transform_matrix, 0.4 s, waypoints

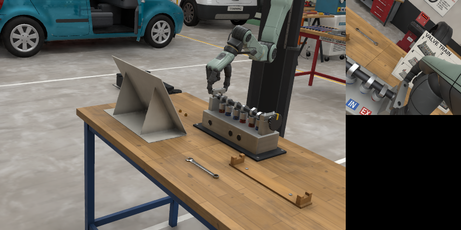R 653 -239 1040, 0 0 -100, 75 -66 0, 44, tips 20 12 149, 20 97 150, 8 53 76, -13 51 67. Base. Camera 2387 -59 1549, -92 -20 -35, -23 97 7
matrix: 0.665 0.747 0.000 0.653 0.747 -0.665 -0.001 -0.239 -0.001 0.001 -1.000 1.040; gripper: 0.044; thumb: 0.020 0.012 0.149; index: 0.020 0.097 0.150; middle: 0.008 0.053 0.076; ring: -0.013 0.051 0.067
base: 0.000 0.000 0.000

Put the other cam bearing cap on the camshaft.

matrix: 0.665 0.747 0.000 0.652 0.747 -0.665 -0.001 -0.239 -0.001 0.001 -1.000 1.027; gripper: 0.028; thumb: 0.021 0.037 0.146; index: 0.021 0.073 0.146; middle: 0.008 0.054 0.075; ring: -0.013 0.050 0.068
